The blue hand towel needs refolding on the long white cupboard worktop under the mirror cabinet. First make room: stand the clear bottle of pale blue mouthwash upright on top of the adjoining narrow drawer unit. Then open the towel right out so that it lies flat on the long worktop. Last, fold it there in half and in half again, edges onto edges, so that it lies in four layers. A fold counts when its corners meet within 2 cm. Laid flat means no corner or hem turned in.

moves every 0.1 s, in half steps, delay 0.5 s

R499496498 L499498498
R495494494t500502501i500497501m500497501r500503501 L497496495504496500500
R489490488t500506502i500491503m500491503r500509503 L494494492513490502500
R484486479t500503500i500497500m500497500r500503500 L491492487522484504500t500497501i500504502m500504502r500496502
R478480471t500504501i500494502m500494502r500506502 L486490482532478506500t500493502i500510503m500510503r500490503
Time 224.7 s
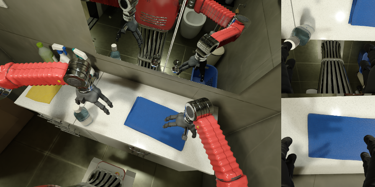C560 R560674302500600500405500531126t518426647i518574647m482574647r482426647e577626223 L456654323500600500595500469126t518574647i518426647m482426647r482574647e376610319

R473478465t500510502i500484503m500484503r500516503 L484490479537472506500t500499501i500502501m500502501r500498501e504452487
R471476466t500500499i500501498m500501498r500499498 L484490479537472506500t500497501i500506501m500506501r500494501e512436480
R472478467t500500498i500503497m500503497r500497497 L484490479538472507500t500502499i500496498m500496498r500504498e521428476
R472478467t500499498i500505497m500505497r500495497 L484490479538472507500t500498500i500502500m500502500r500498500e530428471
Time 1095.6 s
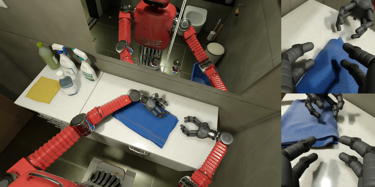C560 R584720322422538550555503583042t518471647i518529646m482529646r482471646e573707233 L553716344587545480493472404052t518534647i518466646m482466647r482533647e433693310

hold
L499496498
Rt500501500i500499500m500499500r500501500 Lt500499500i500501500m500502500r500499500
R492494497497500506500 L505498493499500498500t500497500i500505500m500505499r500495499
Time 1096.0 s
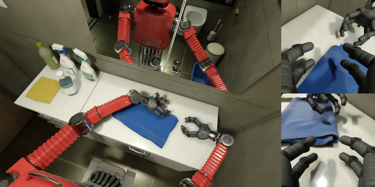C560 R584720321423538551555500583043t518471647i518529646m482530646r482471646e574707232 L554713345589544487500472404052t518534647i518466646m482466647r482533647e431693311

R482488496493500513500t500502500 L514500488498498496500t500499500i500501500m500501500r500498500
R469484493487500518500i500499500m500498500r500502500 L524504481497496495500t500497500i500503500m500503500r500497500
R462482493482502523500t500507498i500492498m500491498r500509498 L531506477496494493500t500493499i500508499m500509499r500491499
R461484495484502522500t500502500i500498500m500498500r500503500 L532506474495494494500t500499500i500501500m500501500r500499500
R466488500489500517500t500504499i500496499m500496499r500505499 L531504477495494496500t500497500i500503500m500502500r500498500
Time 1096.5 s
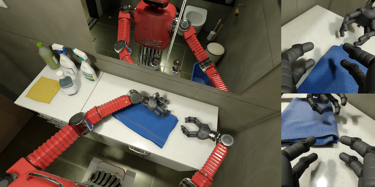C560 R584720321423538551555500583043t518471647i518529646m482530646r482471646e574707232 L554713345589543487500472404052t518534647i518466646m482466647r482533647e431693311

R471494506494500510500t500498501i500501501m500502501r500498501 L523502484498496496500t500496499i500505499m500505499r500495499
R474500511i500501501 L512500489t500491498i500512497m500513497r500487497
R482504509 L503502496499498498500t500499500i500500501m500500501r500500501
R489508506 L501504497r500505501
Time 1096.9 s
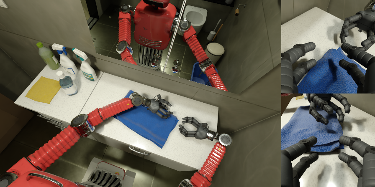C560 R578717320419532548555515582037t518474646i518527646m482527646r482474646e573710230 L559714342591540488501470405044t518530646i518470646m482471646r482529647e434695308

R496512502r500499500 L499508498
R499512498 L501508497m500497500r500503500
R499512498 L499510498
R499510498 L499510498
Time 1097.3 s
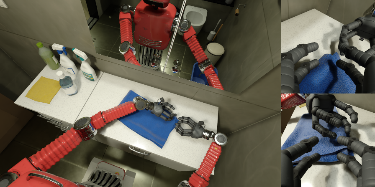C560 R572716322417528547554524581034t518475646i518525646m482525646r482476646e572713229 L564716338592537490503468405031t518524645i518477645m482477645r482522645e437696305

R499508498 L499508498
R499504498 L499504498
L499502498
hold
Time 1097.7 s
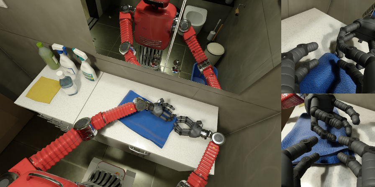C560 R571719323416528547554524581036t518475647i518526646m482525646r482475646e572714229 L564718338592537490503467406036t518526646i518474647m482474647r482526646e438697305

hold
hold
R499498498
R500500500 Lm500500501
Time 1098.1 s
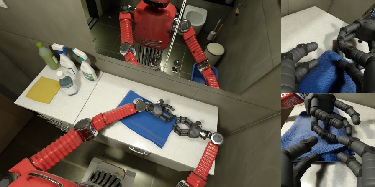C560 R571721323416528547554524581036t518475647i518526646m482525646r482474646e571715229 L564720338592537490503467406036t518526646i518473647m482474646r482526646e438698304

L501498497
Rm500501501 L503498496
R499500498 L504498495
L506498495m500499500
R499498498 L507498492
L507496492
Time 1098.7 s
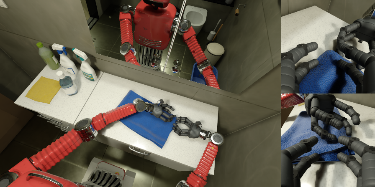C560 R571721323416528547554524581036t518475647i518526646m482525646r482474646e571715229 L564720338592537490503467406036t518526646i518473647m482474646r482526646e438698304

L508496494
Rm500502500 L506496495
L504498495
L501498497e502490504
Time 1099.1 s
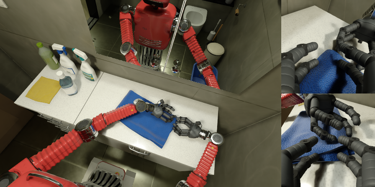C560 R571722323417528547554523581036t518475647i518526646m482525647r482474646e571715229 L565720338592537490503467406036t518526646i518473647m482474647r482526646e439698303

Lm500501499e502492504
hold
L499498498
hold
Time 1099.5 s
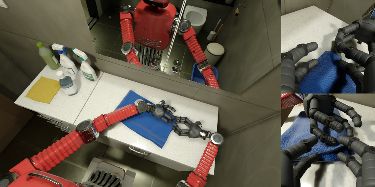C560 R571722323417528547554523581036t518475647i518526646m482525647r482474646e571715229 L567720336592537490503467406036t518526646i518473647m482473647r482526646e441697302

hold
L499494498
Rm500502501 L499490498
L497484499
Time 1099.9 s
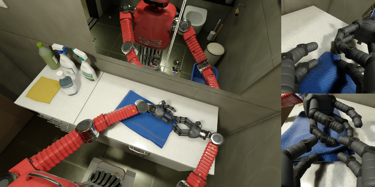C560 R571722323416528547554523581036t518475647i518526646m482525647r482474646e571715229 L567720336592537490503467406036t518526646i518473647m482474646r482526646e441696302

L494484501
L489488506
L484492508
Rm500503500 L483498507
L487504505
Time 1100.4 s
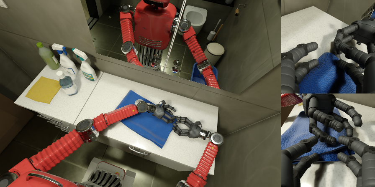C560 R571722323416528547554523581036t518475647i518526646m482525647r482474646e571715229 L567719336592537490503467406036t518526646i518473647m482474646r482526646e440696303

L494508501
L497508499
L499508498
L501506497
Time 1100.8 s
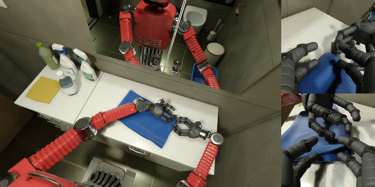C560 R571722323416528547554523581036t518475647i518526646m482525647r482474646e571715229 L564718338592537490503467406036t518526646i518473647m482474646r482526646e438696305

L501504497m500499501
hold
L500500500
hold
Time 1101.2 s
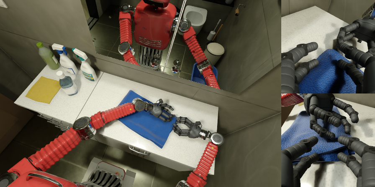C560 R571722323416528547554523581036t518475647i518526646m482526647r482474646e571715229 L563720338592537490503467406036t518526646i518473647m482474646r482526646e436697306

Rm500502500 Lm500498501
hold
Lm500497501
Rm500502501 L501500497
L503500496
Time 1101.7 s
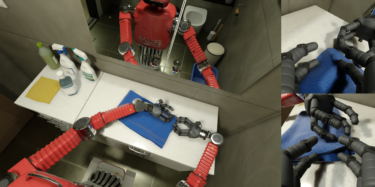C560 R571722323416528547554523581036t518475647i518526646m482526647r482474646e571715229 L563721338592537490503467405036t518526646i518473647m482475646r482526646e436698306

L504500495m500497501
L508498494m500496501
L508500494
L508500494
L507500492
L507500492
L506500495
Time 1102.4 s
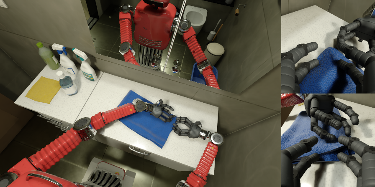C560 R571722323417528547554523581036t518475647i518526646m482526647r482474646e571715229 L564721338592537490503468405036t518526646i518473647m482475647r482526646e437698305

Rm500501500 Lm500498500
hold
hold
L501496497
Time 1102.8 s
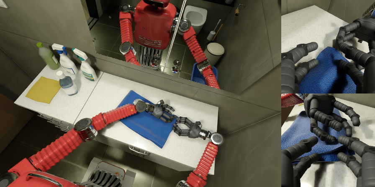C560 R571722323417528547554523581036t518475647i518526646m482526647r482474646e571715229 L565721337592537490503468405036t518526646i518473647m482473647r482526646e438697304

L501494497
L502490499m500499501
L500484500
Rm500502501 L496478502
L492476506m500502499
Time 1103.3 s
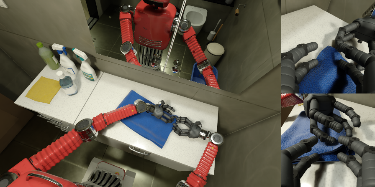C560 R571722323417528547554523581036t518475647i518526646m482526647r482474646e571715229 L566721337592537490503468405036t518526646i518473647m482473646r482526646e439697304

L485472510
L478468514
L473466509503504501500
L471470501505506502500t500502500i500499499m500499500r500502500
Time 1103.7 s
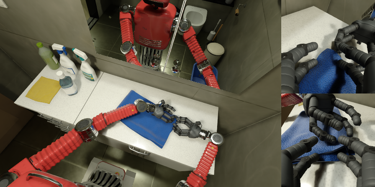C560 R571722323416528547554523581036t518475647i518526646m482525646r482474646e571715229 L566719337592537490503467406036t518526646i518473647m482471647r482526646e439696304

Rm500502500 L472476485511512503500
L472482467517520507500t500502500i500498500m500498500r500502500
L473488453522524509500t500502500r500502500
L472492447525526509500t500502500i500497500m500498500r500502500
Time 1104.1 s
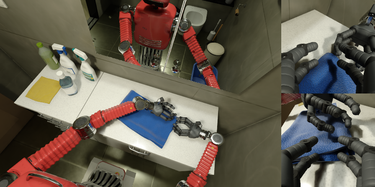C560 R571722323416528547554523581036t518475647i518526646m482526647r482474646e571715229 L563714339592537490503467406036t518526646i518473647m482473646r482526646e436694307

L471494443526528511500t500502500i500498500m500498500r500502500
L471494443523528510500t500502500i500498500m500498500r500502500
L473496440522528511500m500498500
L477498438519526510500i500499500
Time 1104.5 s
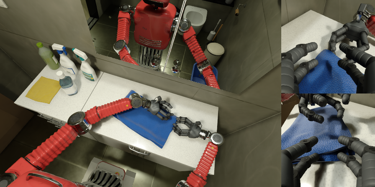C560 R571722323416528547554523581036t518475647i518526646m482526647r482474646e571715229 L557709336590541485496475403039t518528646i518473646m482473646r482528646e429692312

L481500433514524509500
L485504431506522508500
L486506426505520509500
L489506427505518509500
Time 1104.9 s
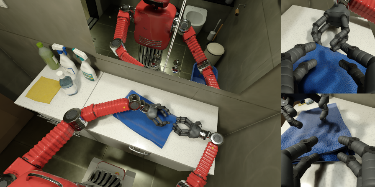C560 R571722323416528547554523581036t518475647i518526646m482526647r482474646e571715229 L552709326584549478481490402044t518530646i518470646m482471646r482530646e424690316

L490506433504518507500
L490504442501516506500
L492504459500512504500
L495500478501506502500
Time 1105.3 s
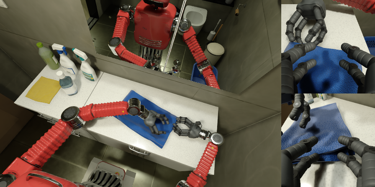C560 R571722323416528547554523581036t518475647i518526646m482526647r482474646e571715229 L546710311575558469462500408046t518531646i518469646m482469646r482531646e422688317

L497500490501502502500
hold
hold
hold
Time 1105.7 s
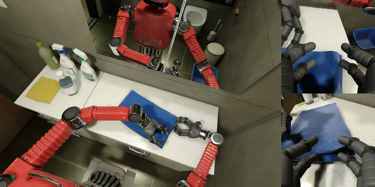C560 R571722323416528547554523581036t518475647i518526646m482526647r482474646e571715229 L544712297567563461450500413046t518531646i518469646m482469646r482531646e423687317

L499504498504500498500
L498512496505500497500t500499500i500501500m500501500r500499500
L498522496507500496500t500497499i500505499m500504499r500495499
L498528496508500494500t500499500i500501500m500501500r500499500
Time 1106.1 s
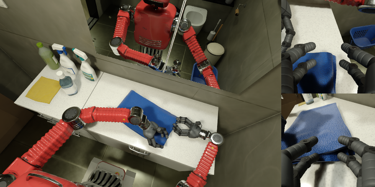C560 R571722323416528547554523581036t518475647i518526646m482526647r482474646e571715229 L543712294565564460448499414046t518531646i518469646m482469646r482531646e424687317

L498524496t500498500i500504500m500504500r500496500
L499518498504500498500t500500501i500499501m500500501r500501501
L502512499t500498500i500504500m500503500r500496500
L502508499t500500501i500501500m500501500r500499500
Rm500501501 L501502502502500499500t500499500i500503500m500502500r500497500
